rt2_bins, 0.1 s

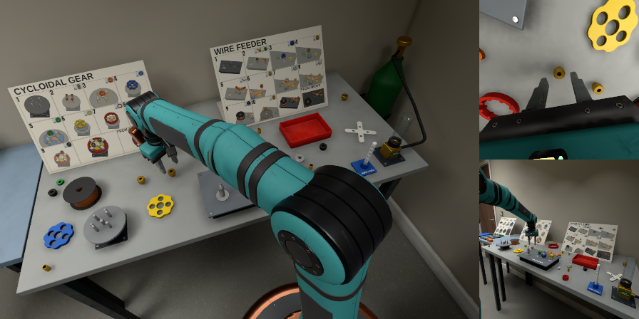R 620 327 58, 0 0 -100, -64 77 0, 42. Camera 16 186 734, 64 -10 -76, -22 -97 -6

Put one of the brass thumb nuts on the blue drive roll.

0 128 128 126 128 128 128 158
